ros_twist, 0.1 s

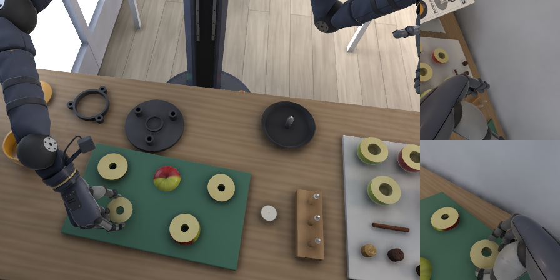R 676 -236 53, -8 49 -87, 99 16 0, 32, tips 15 12 124, 14 76 125, 6 44 69, -10 41 61, -21 40 55. L 477 371 322, 58 -82 -1, -75 -53 39, 96, tips 15 12 123, 21 -106 124, 4 -106 125, -13 -107 122, -28 -104 102. Camera 868 -56 797, -44 5 -90, 5 100 3

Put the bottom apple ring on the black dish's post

right_twist: {linear: {x: -0.002, y: 0.000, z: 0.049}, angular: {x: 0.00, y: 0.00, z: 0.00}}
right_gripper: {position: 0.017}
right_thumb: {thumb_x: 0.000, thumb_y: 0.000, thumb_z: 0.000}
right_index: {index_x: 0.000, index_y: 0.000, index_z: 0.000}
right_middle: {middle_x: 0.000, middle_y: 0.000, middle_z: 0.000}
right_ring: {ring_x: 0.000, ring_y: 0.000, ring_z: 0.000}
right_little: {little_x: 0.000, little_y: 0.000, little_z: 0.000}
left_twist: {linear: {x: 0.000, y: 0.000, z: 0.000}, angular: {x: 0.00, y: 0.00, z: 0.00}}
left_gripper: {position: 0.096}
left_thumb: {thumb_x: 0.000, thumb_y: 0.000, thumb_z: 0.000}
left_index: {index_x: 0.000, index_y: 0.000, index_z: 0.000}
left_middle: {middle_x: 0.000, middle_y: 0.000, middle_z: 0.000}
left_ring: {ring_x: 0.000, ring_y: 0.000, ring_z: 0.000}
left_little: {little_x: 0.000, little_y: 0.000, little_z: 0.000}
